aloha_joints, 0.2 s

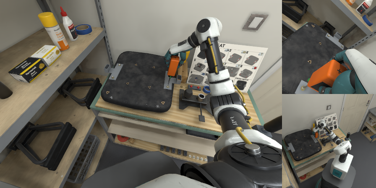R joints 40 43 94 75 -103 -38, 507 -374 274, 2 1 -100, 57 82 3, 36, tips 16 20 124, 24 70 126, 7 71 125, -10 43 55, -22 42 51. Torso joints 381. Base. Head -20 50. Camera 73 -31 677, 59 -22 -78, -34 -94 0
[0.703, 0.755, 1.637, 1.312, -1.806, -0.659, 0.37, 0.016, 0.020, 0.124, 0.024, 0.070, 0.126, 0.007, 0.071, 0.125, -0.010, 0.043, 0.055, -0.022, 0.042, 0.051, 0.381, 0.000, 0.000, 0.000, -0.348, 0.873]

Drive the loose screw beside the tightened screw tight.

[0.702, 0.755, 1.637, 1.312, -1.804, -0.660, 0.22, 0.019, 0.054, 0.112, 0.022, 0.053, 0.121, 0.005, 0.053, 0.118, -0.011, 0.042, 0.056, -0.022, 0.042, 0.051, 0.381, 0.000, 0.000, 0.000, -0.347, 0.873]
